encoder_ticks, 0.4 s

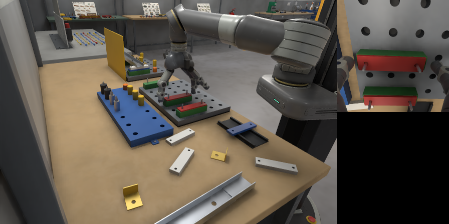R joints -55 75 -98 113 35 113 61, 530 -29 930, -3 1 -100, -92 -39 2, 135, tips 0 -80 176, 30 125 157, 0 78 179, -30 125 157. Torso joints 699. Base. Camera 677 758 1282, -12 -87 -48, -99 12 3
1418,2904,937,3338,2447,3337,2739,135,0,-80,176,30,125,157,0,78,179,-30,125,157,699,0,0,2048

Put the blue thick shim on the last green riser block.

1400,2909,883,3338,2387,3413,2700,135,0,-80,176,30,125,157,0,78,179,-30,125,157,699,0,0,2048
